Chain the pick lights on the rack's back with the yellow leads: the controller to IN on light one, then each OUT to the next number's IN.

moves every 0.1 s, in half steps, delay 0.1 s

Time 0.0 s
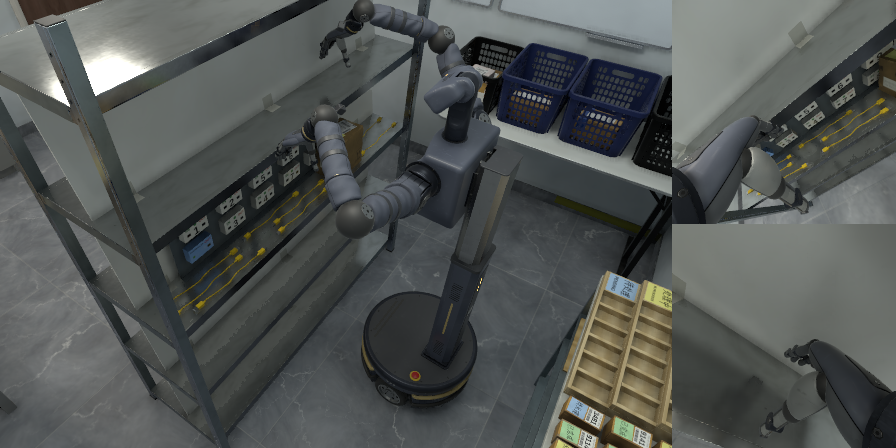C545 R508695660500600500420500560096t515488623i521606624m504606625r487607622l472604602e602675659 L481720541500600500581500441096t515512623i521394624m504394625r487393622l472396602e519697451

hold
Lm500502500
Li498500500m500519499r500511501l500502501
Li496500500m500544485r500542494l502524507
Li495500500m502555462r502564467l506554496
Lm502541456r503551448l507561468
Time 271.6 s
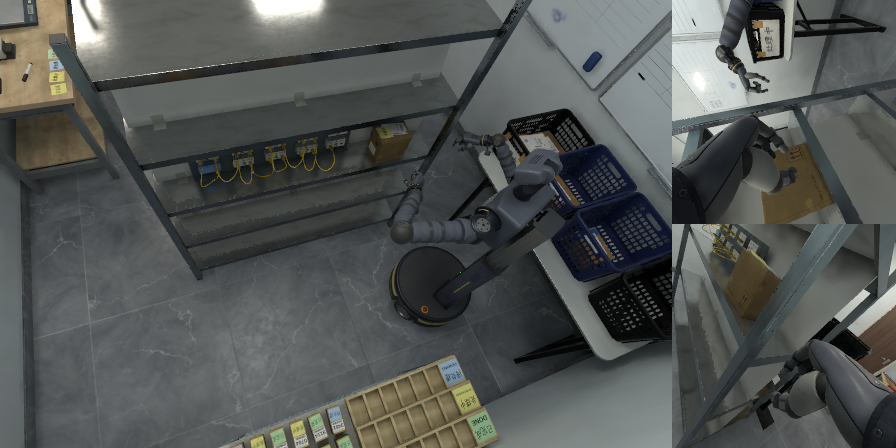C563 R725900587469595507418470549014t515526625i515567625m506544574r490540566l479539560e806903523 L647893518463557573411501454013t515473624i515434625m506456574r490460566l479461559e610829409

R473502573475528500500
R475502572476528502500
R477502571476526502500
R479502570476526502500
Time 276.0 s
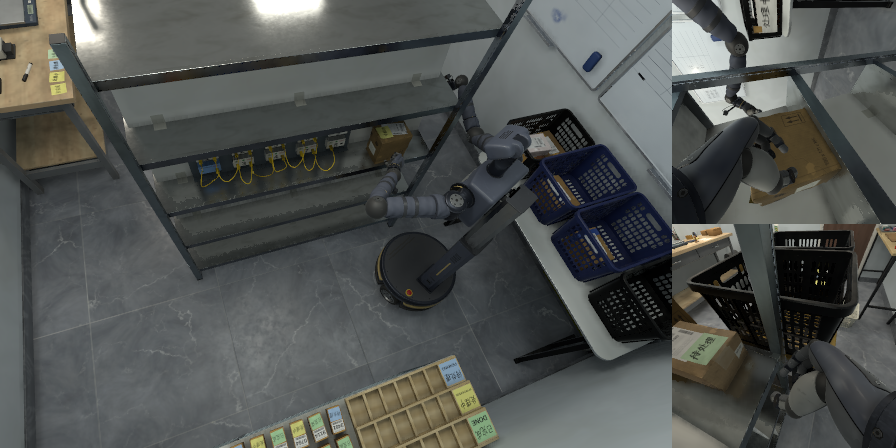C563 R684887663447576461458517589014t515526625i515567625m506544574r490540566l479539560e743877590 L623893545463558573411501454013t515473624i515434625m506456574r490460566l479461559e586829436

R501430511486492528500
R501432511486492528500
R501434511486492525500
R505434509486492525500
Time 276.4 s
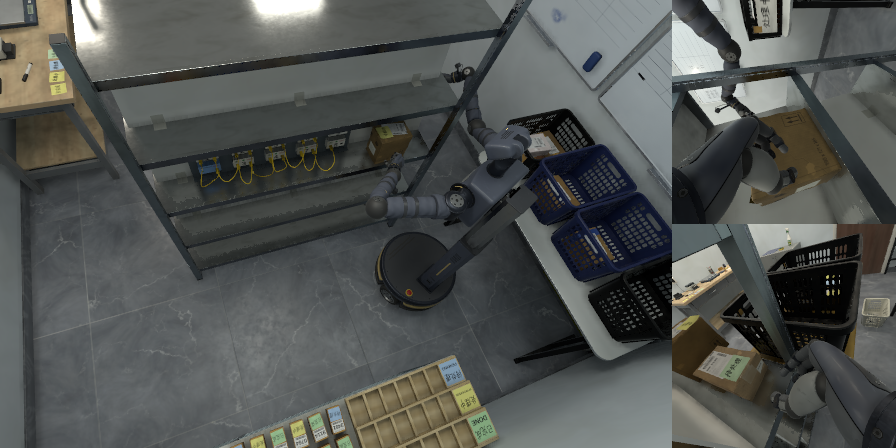C563 R684873665437561451451517585014t515526625i515567625m506544574r490540566l479539560e742869594 L623893545463558573411501454013t515473624i515434625m506456574r490460566l479461559e586829436

R506438506488492524500
R504462503492494515500
R501488502
hold
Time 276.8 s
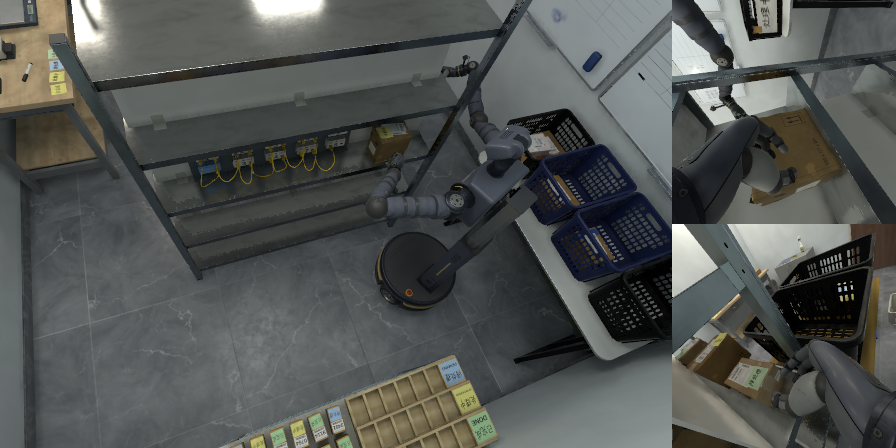C563 R685862666432548444444516581014t515526625i515567625m506544574r490540566l479539560e741860598 L623893545463558573411501454013t515473624i515434625m506456574r490460566l479461559e586829436

R500500500
R496504497501502502500
R477532487503508510500
R456560473506514520500
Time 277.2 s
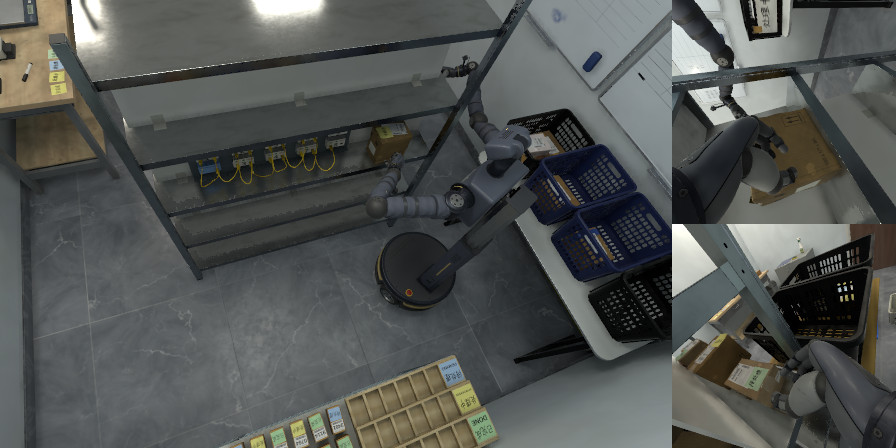C563 R683864665429546446446513583014t515526625i515567625m506544574r490540566l479539560e740865596 L623893545463558573411501454013t515473624i515434625m506456574r490460566l479461559e586829436

R448572466509516525500
R447572465509516525500
R448572466507516526500
R452566469508516523500
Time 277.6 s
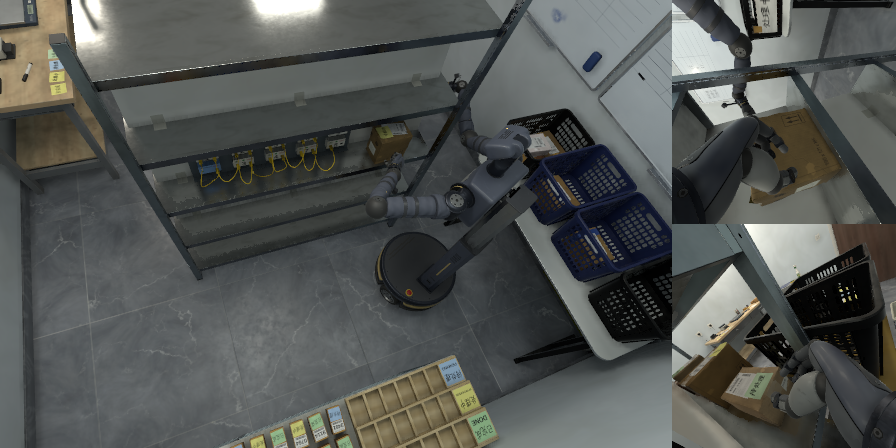C563 R672878659417536457454500589014t515526625i515567625m506544574r490540566l479539560e736882585 L623893545463558573411501454013t515473624i515434625m506456574r490460566l479461559e586829436

R470542482505510513500
R490514494
hold
hold
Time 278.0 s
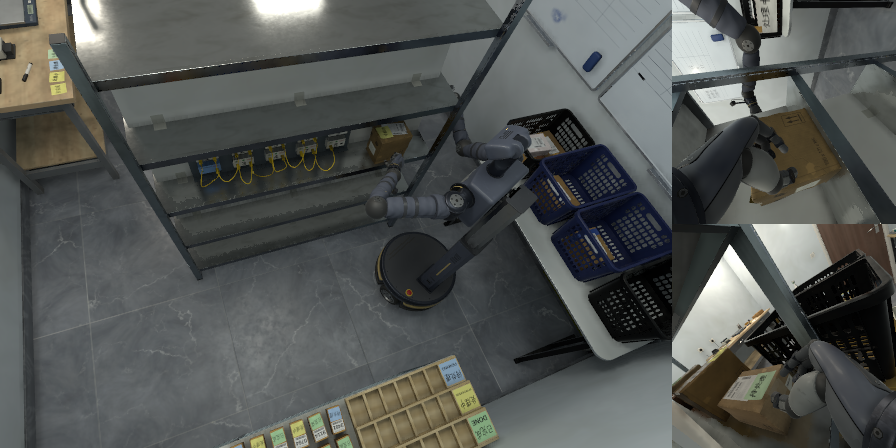C563 R667885656412530463459494591014t515526625i515567625m506544574r490540566l479539560e732891575 L623893545463558573411501454013t515473624i515434625m506456574r490460566l479461559e586829436

hold
hold
R497498499
hold
hold
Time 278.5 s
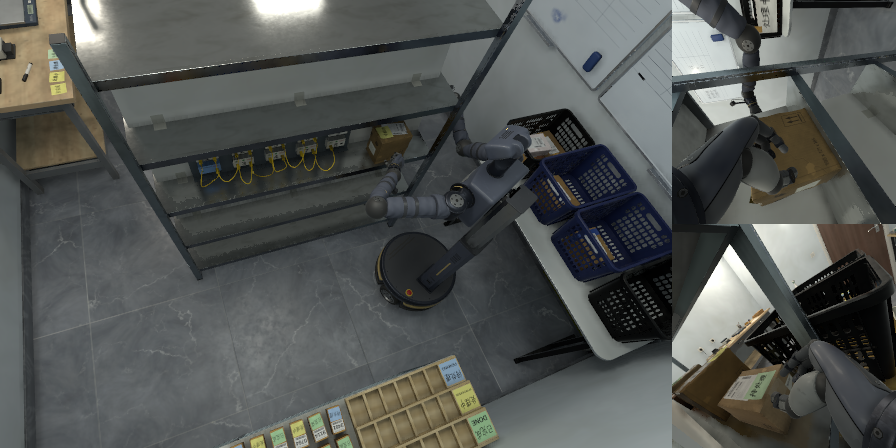C563 R666885656412530463459494591014t515526625i515567625m506544574r490540566l479539560e732891575 L623893545463558573411501454013t515473624i515434625m506456574r490460566l479461559e586829436

hold
B496500498
B485500492
B470500484
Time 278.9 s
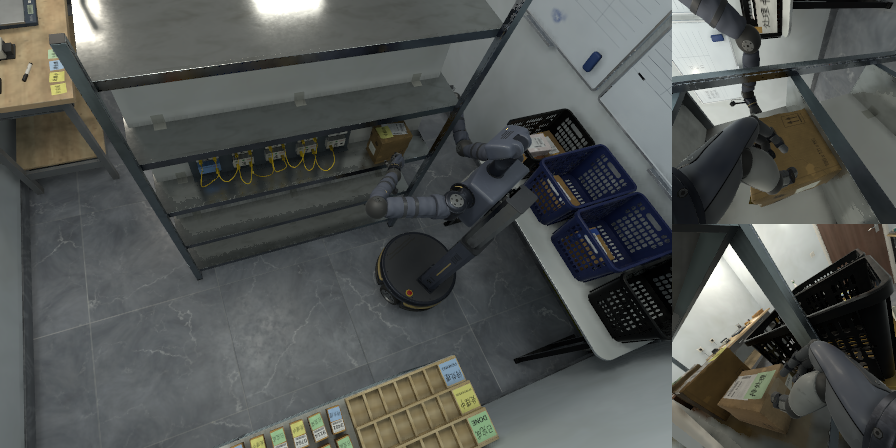C563 R669886655412530463460495591014t515526625i515567625m506544574r490540566l479539560e735891573 L625894544464558573411501455013t515473624i515434625m506456574r490460566l479461559e587829435

R508492494501500502500 B457501477
R513490491 B448501472
B445501472
B449501474
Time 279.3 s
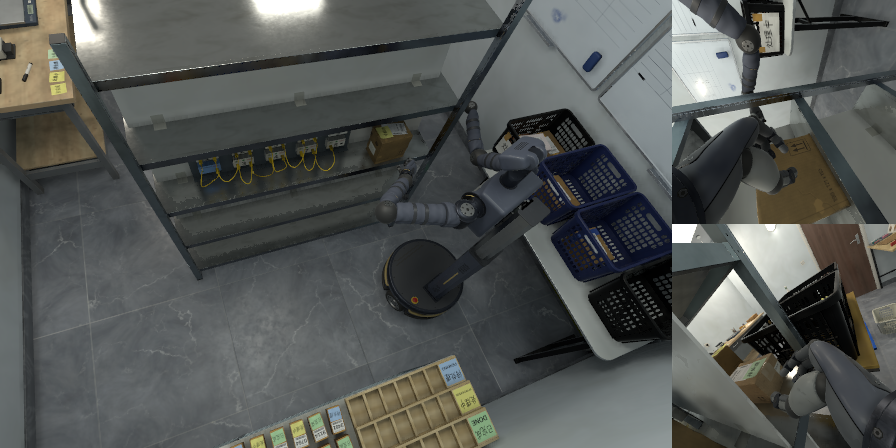C563 R699884641409530470467494594014t515526625i515567625m506544574r490540566l479539560e756891555 L646893534469557576408500462013t515473624i515434625m506456574r490460566l479461559e599829429

B458501477
B470501485
R494506506 B486500494
hold
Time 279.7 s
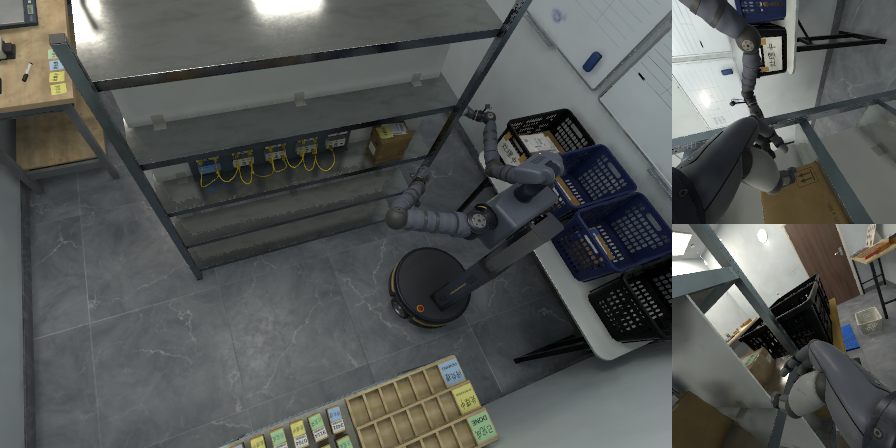C563 R716884631408530475472493596014t515526625i515567625m506544574r490540566l479539560e769891543 L658893527473557577406500466013t515473624i515434625m506456574r490460566l479461559e606829425

hold
R495502503
hold
hold
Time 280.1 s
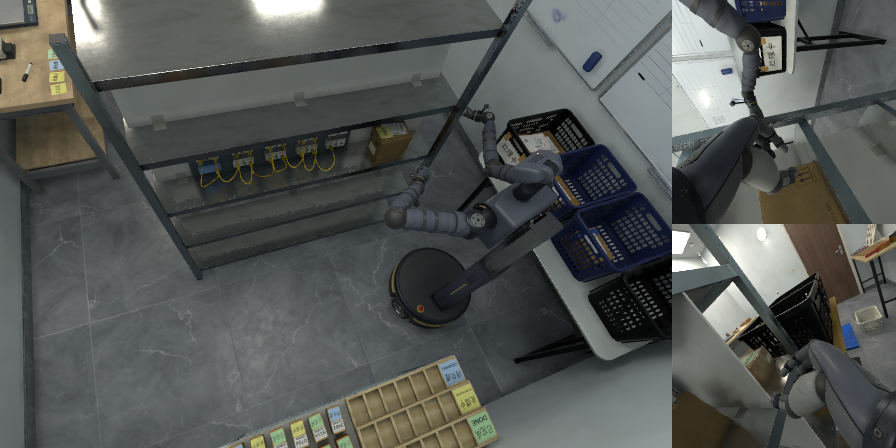C563 R714885632408530475472494596014t515526625i515567625m506544574r490540566l479539560e769891544 L657893528473558577406501466013t515473624i515434625m506456574r490460566l479461559e606829425

hold
hold
hold
hold
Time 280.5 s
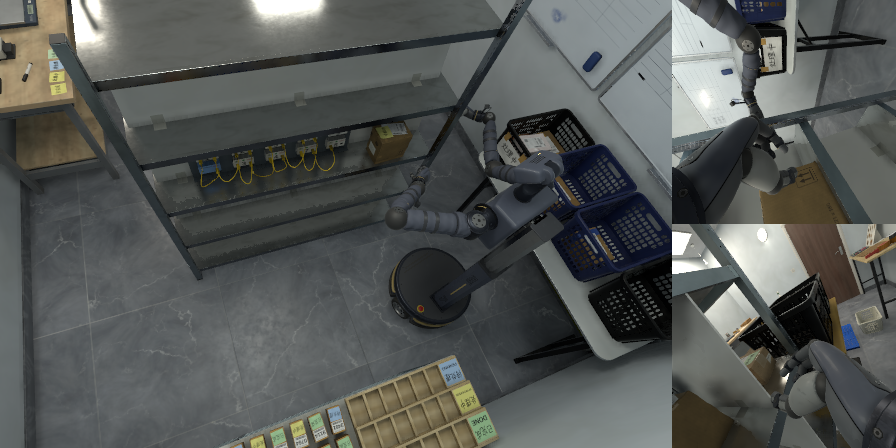C563 R715885632408530475472494596014t515526625i515567625m506544574r490540566l479539560e769891543 L657893528473558577406501466013t515473624i515434625m506456574r490460566l479461559e606829425

R506504481513494495500
R511512465527490488500
R512516462531488486500
R510514463532486488500
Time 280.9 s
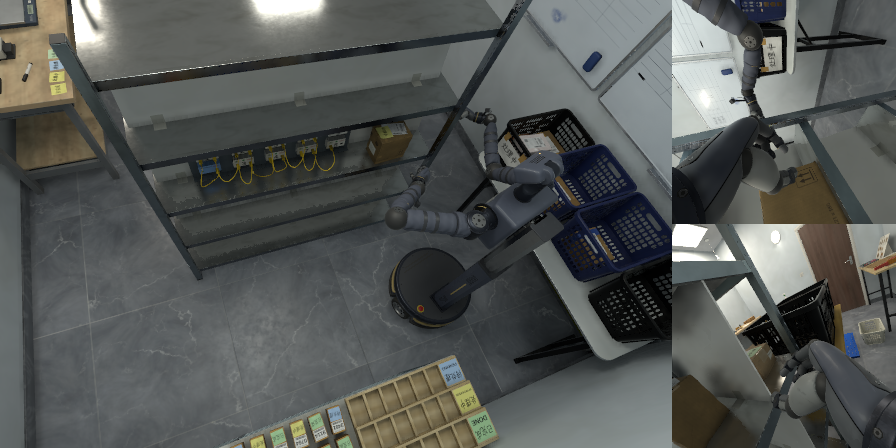C563 R716887627411539475467483593014t515526625i515567625m506544574r490540566l479539560e770893541 L657893528473558577406501466013t515473624i515434625m506456574r490460566l479461559e606829425

R510514463532486488500
R509514461531488486500
R509514461531488486500
R509516461531486486500
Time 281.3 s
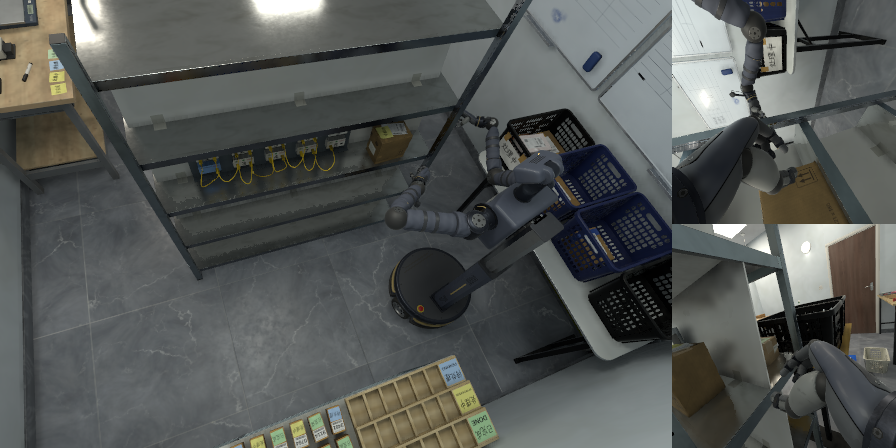C563 R719890619418553478455466583014t515526625i515567625m506544574r490540566l479539560e774898536 L657893528473558577406501466013t515473624i515434625m506456574r490460566l479461559e606829425

R511514460531486486500
R511512458532486488500
R510514459532486488500
R508516460529488487500
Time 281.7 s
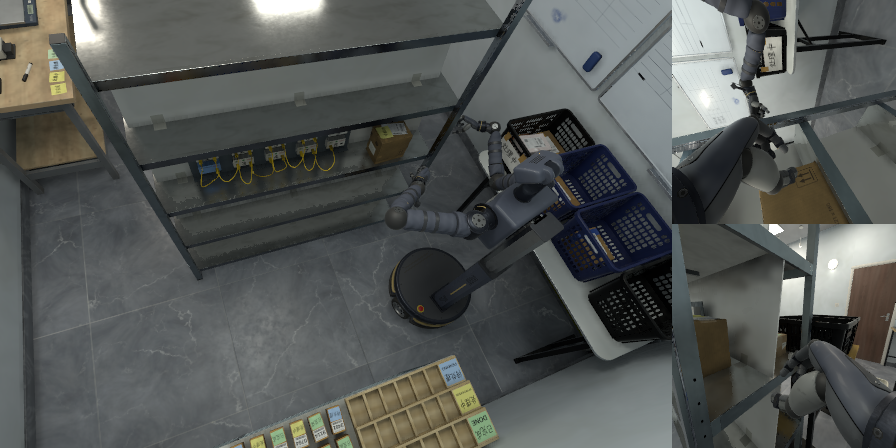C563 R721894610427566485443452567014t515526625i515567625m506544574r490540566l479539560e779902530 L657893528473558577406501466013t515473624i515434625m506456574r490460566l479461559e606829425

R508516460529488487500
R508516460531486486500
R510514459532486488500
R511514458532486488500
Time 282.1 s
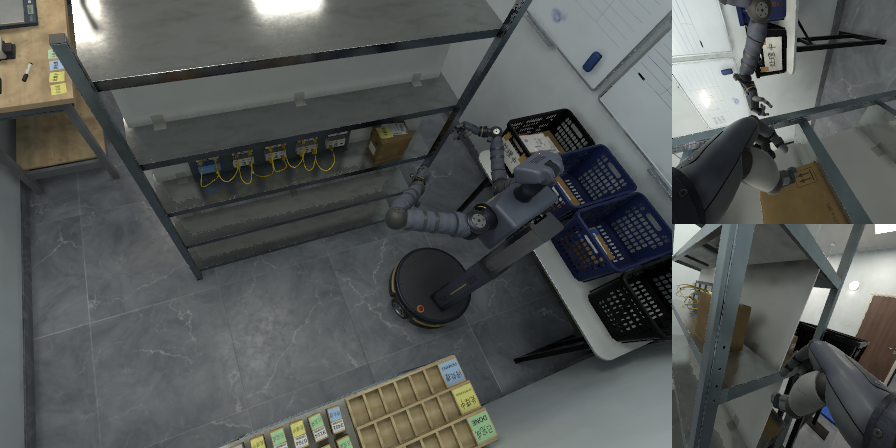C563 R724898602435576495432445549014t515526625i515567625m506544574r490540566l479539560e783905524 L657893528473558577406501466013t515473624i515434625m506456574r490460566l479461559e606829425

R511516458531486486500e516514466
R510518459529488487500
R510518459529488487500
R511516460531486486500
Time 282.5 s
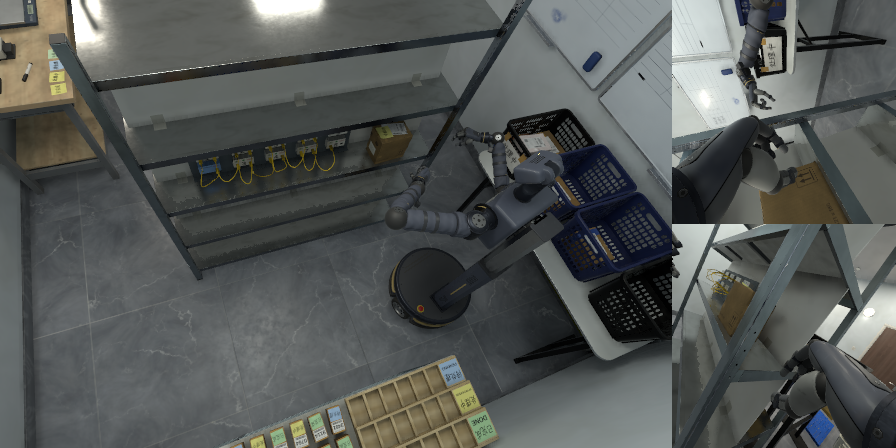C563 R726902593443582509423443528014t515526625i515567625m506544574r490540566l479539560e787908516 L657893528473558577406501466013t515473624i515434625m506456574r490460566l479461559e606829425

R508514460531486486500
R501514459531486486500
R485508456532488488500
R470502452530488488500
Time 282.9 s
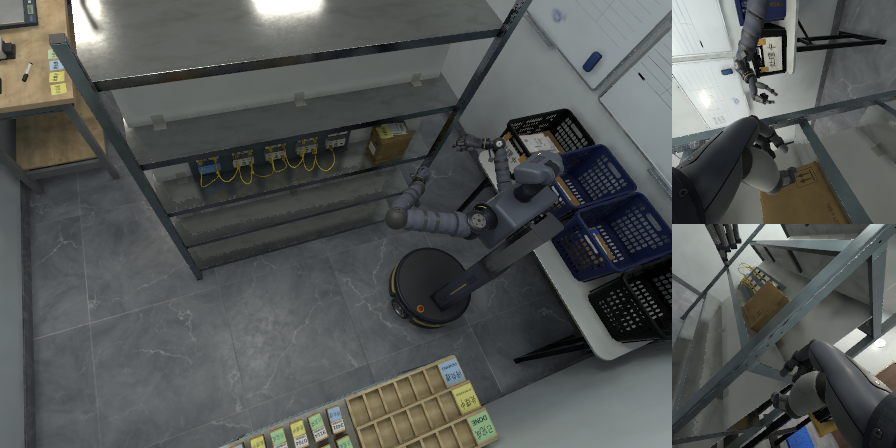C563 R727905583451583526415448504014t515526625i515567625m506544574r490540566l479539560e794911506 L657893528473558577406501466013t515473624i515434625m506456574r490460566l479461559e606829425

R465500451531486486500
R466498453531486486500e528498480
R465500451529488487500e530496480
R464500449531488486500e513500477
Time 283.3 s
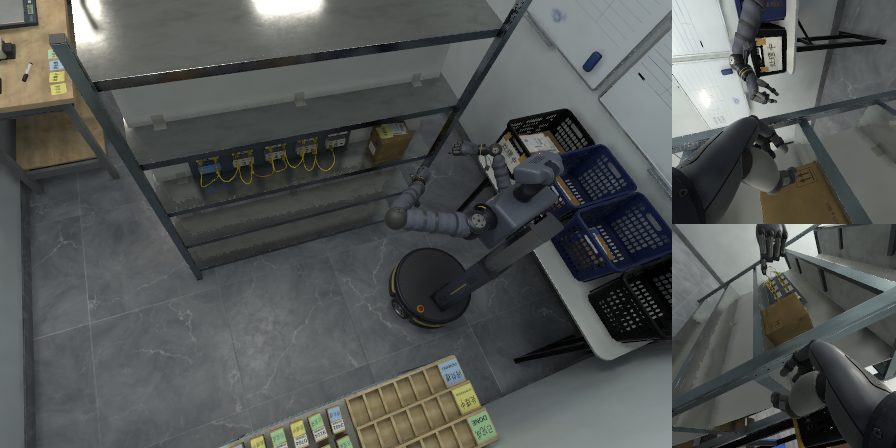C563 R719905573456580541410459484014t515526625i515567625m506544574r490540566l479539560e798911501 L657893528473558577406501466013t515473624i515434625m506456574r490460566l479461559e606829425

R462500450532486488500e501504477
R464500454532486488500
R468500458531488486500
R476500463529488487500
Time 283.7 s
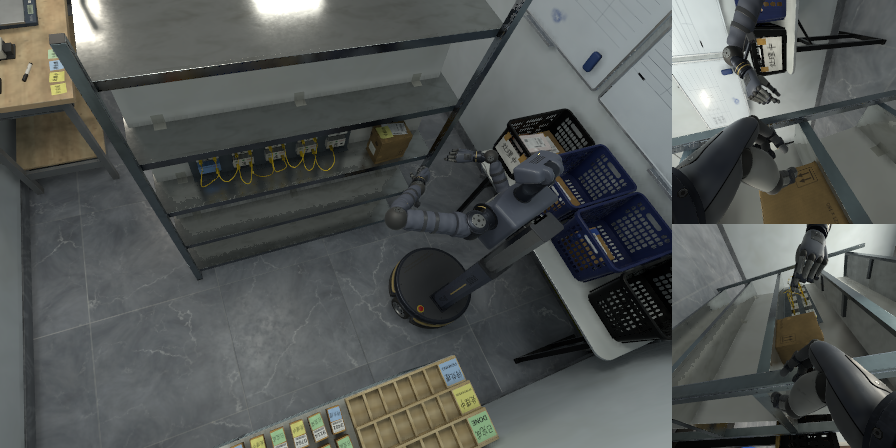C563 R712905564459574554409473469014t515526625i515567625m506544574r490540566l479539560e798911497 L657893528473558577406501466013t515473624i515434625m506456574r490460566l479461559e606829425

R479502466530486488500
R482502466532486488500
R482502466531488486500e505500484
R484502470529488487500e500500484
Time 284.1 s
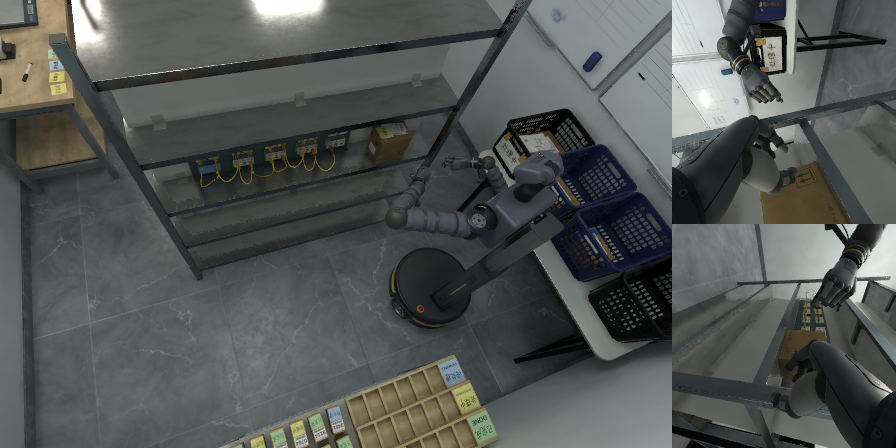C563 R708905557460563567411491455014t515526625i515567625m506544574r490540566l479539560e800911494 L657893528473558577406501466013t515473624i515434625m506456574r490460566l479461559e606829425

R491502482519492492500e502500492
R497500495
hold
hold
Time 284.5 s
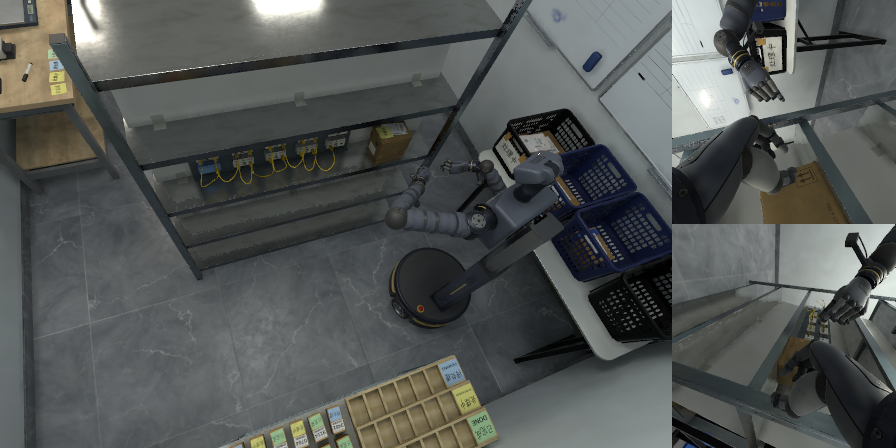C563 R706905554460557572413500451014t515526625i515567625m506544574r490540566l479539560e801911492 L657893528473558577406501466013t515473624i515434625m506456574r490460566l479461559e606829425

hold
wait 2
R502502499
hold
hold
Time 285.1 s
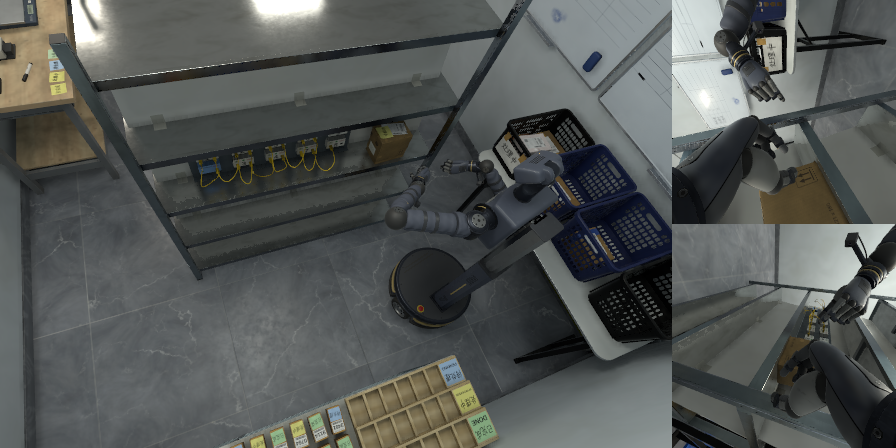C563 R706905554460557571413500451014t515526625i515567625m506544574r490540566l479539560e801911492 L657893528473558577406501466013t515473624i515434625m506456574r490460566l479461559e606829425

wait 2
Le498516492
Le500532482
Le501532486
Le502530487
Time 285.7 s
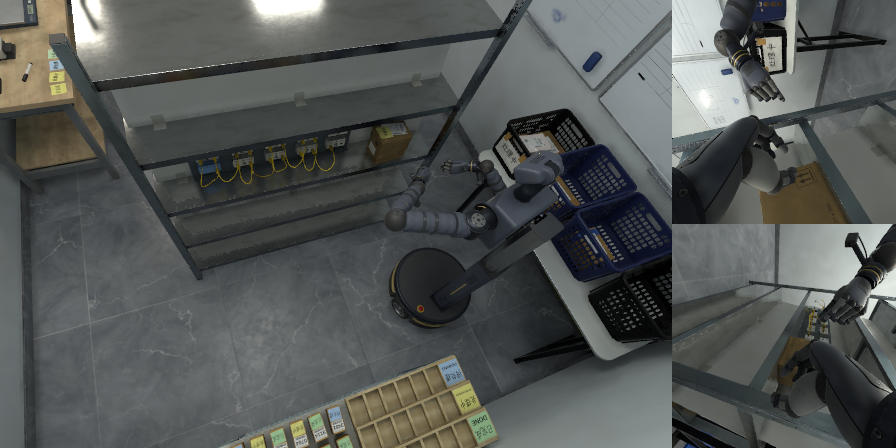C563 R706905554460557571413500451014t515526625i515567625m506544574r490540566l479539560e801911492 L657893528473558577406501466013t515473624i515434625m506456574r490460566l479461559e606833423

Le503536485
Le503534485
Le505538484
Le507542483
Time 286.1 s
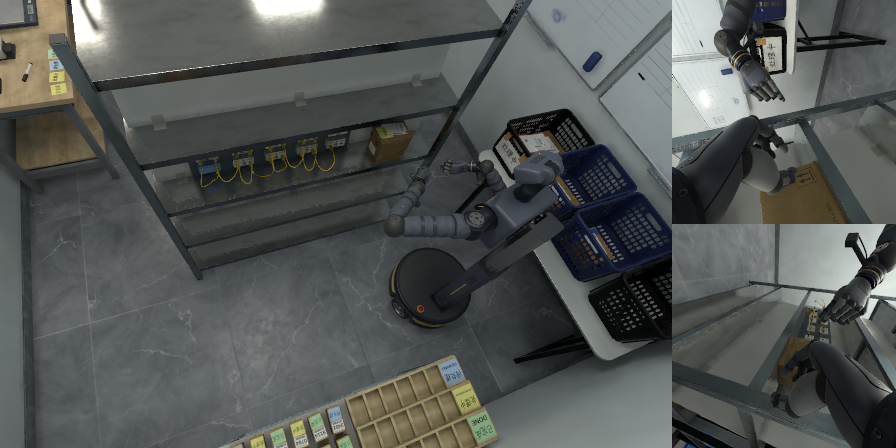C563 R706905554460557571413500451014t515526625i515567625m506544574r490540566l479539560e801911492 L657893528473558577406501466013t515473624i515434625m506456574r490460566l479461559e606842419

Le508540485
Le510540488
Le512548484
Le515550485
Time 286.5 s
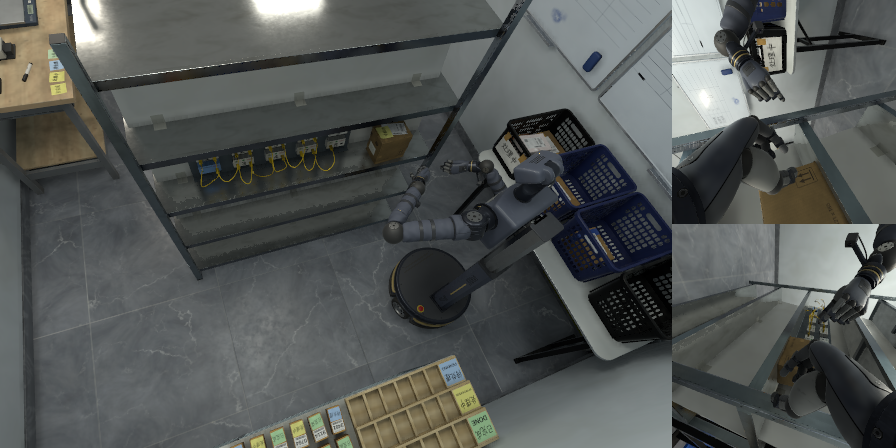C563 R706905554460557571413500451014t515526625i515567625m506544574r490540566l479539560e801911492 L657893528473558577406501466013t515473624i515434625m506456574r490460566l479461559e608851416

Le516550487
Le518552488
Le523556488
Le528560489
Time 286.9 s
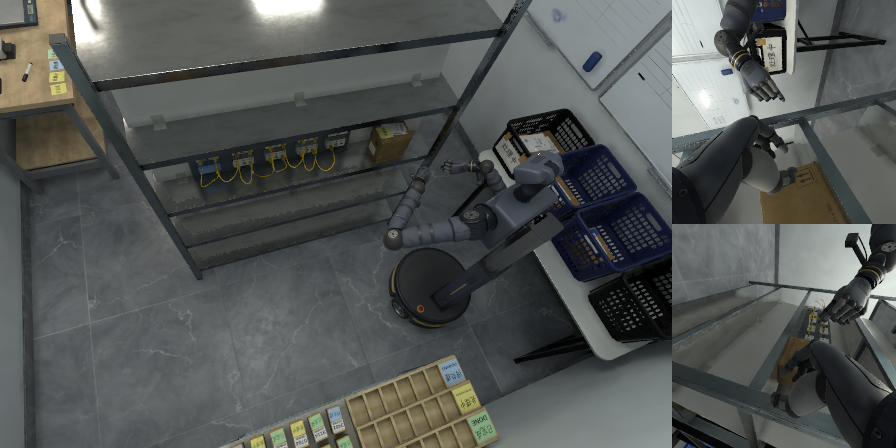C563 R706905554460557571413500451014t515526625i515567625m506544574r490540566l479539560e801911492 L657893528473558577406501466013t515473624i515434625m506456574r490460566l479461559e613863413

Le532564492
Le537566494
Le544570497
Le553574501
